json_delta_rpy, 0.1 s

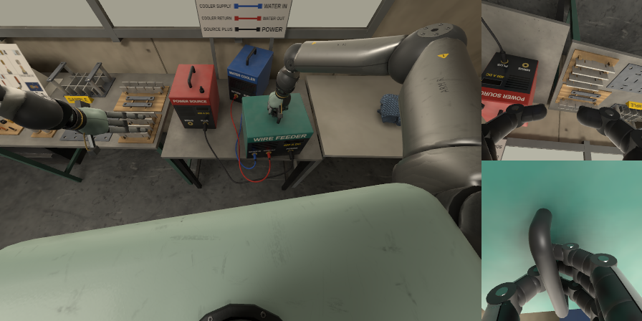R 651 -272 237, 24 -4 -97, 14 99 -1, 0, tips 0 -11 143, 23 -10 139, 0 1 145, -23 -5 142. L 529 364 393, 50 0 -87, 0 100 0, 30, tips 0 25 129, 23 -103 129, 0 -23 130, -23 -102 129. Base. Camera 112 -21 844, 44 -6 -90, -15 -99 -1

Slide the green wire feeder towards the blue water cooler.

{"right": {"position": {"x": 7.0, "y": 8.9, "z": -0.1}, "rotation": {"roll": 0.1, "pitch": 0.1, "yaw": -0.7}}, "left": {"position": {"x": 0.7, "y": 1.1, "z": -0.7}}, "base": {"forward": 0.1, "left": 0.3, "turn_left": 0.1}}
